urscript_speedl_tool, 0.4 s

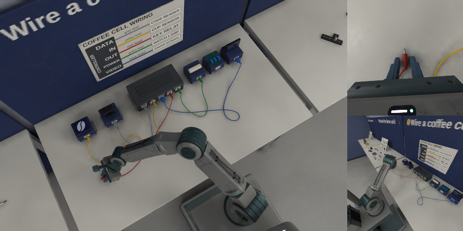R -338 1425 240, -46 85 -24, -47 0 88, 23. Base. Camera 1441, -1 93 36, 100 1 0

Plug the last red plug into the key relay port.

speedl(in_tool([-0.001, -0.001, 0.003, 0.00, 0.00, 0.00]), a=5)
rq_move(255)
set_base([0.000, 0.000, 0.000])
